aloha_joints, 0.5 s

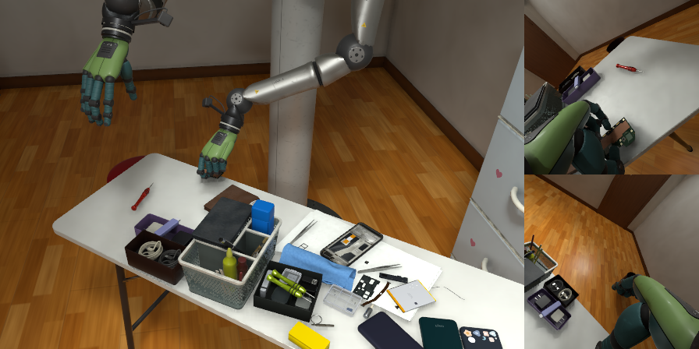R joints 33 24 -30 95 22 -78 24, 614 -177 337, 0 0 -100, 99 11 0, 96, tips 15 -12 123, 21 106 124, 4 106 125, -13 107 122, -28 104 102. L joints 14 1 -71 64 -27 -51 76, 375 -98 22, 4 -1 -100, -98 19 -4, 17, tips 17 -25 107, 17 -67 108, 6 -45 63, -10 -43 56, -22 -42 51. Camera 1317 447 811, -75 -31 -59, -39 92 1
[0.239, 0.009, -1.241, 1.117, -0.471, -0.895, 1.324, 0.17, 0.017, -0.025, 0.107, 0.017, -0.067, 0.108, 0.006, -0.045, 0.063, -0.010, -0.043, 0.056, -0.022, -0.042, 0.051, 0.567, 0.414, -0.517, 1.657, 0.384, -1.353, 0.413, 1.00, 0.015, -0.012, 0.123, 0.021, 0.106, 0.124, 0.004, 0.106, 0.125, -0.013, 0.107, 0.122, -0.028, 0.104, 0.102]

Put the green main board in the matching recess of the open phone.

[0.236, 0.204, -1.210, 1.416, -0.348, -0.966, 1.192, 0.01, 0.017, -0.027, 0.105, 0.018, -0.062, 0.106, 0.006, -0.044, 0.063, -0.010, -0.043, 0.056, -0.022, -0.042, 0.052, 0.568, 0.413, -0.517, 1.657, 0.383, -1.353, 0.413, 1.00, 0.015, -0.012, 0.123, 0.021, 0.106, 0.124, 0.004, 0.106, 0.125, -0.013, 0.107, 0.122, -0.028, 0.104, 0.102]
